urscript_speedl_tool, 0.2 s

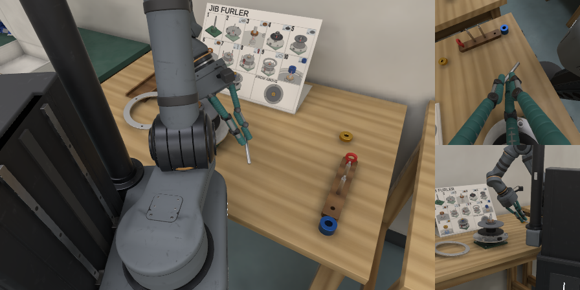R 34 506 534, 45 79 -42, -28 -33 -90, 12. Base. Camera 631, -4 70 71, 100 6 0

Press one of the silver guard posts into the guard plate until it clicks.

speedl(in_tool([-0.122, -0.019, -0.211, 0.28, 0.11, 1.00]), a=5)
rq_move(237)
set_base([0.000, 0.000, 0.00])
